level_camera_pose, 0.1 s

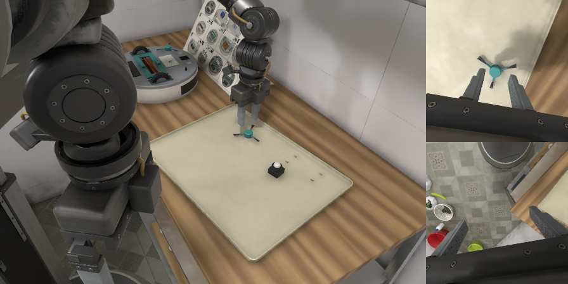R -96 333 220, 0 100 0, 16 0 99, 110. L 107 604 826, 0 100 0, 80 0 60, 42. Base. Camera 668, 0 64 76, 100 0 0
R476583305500600500516500599110 L527651457500600500580500560042 B500500500

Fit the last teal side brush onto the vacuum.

L529655454500600500580500560042
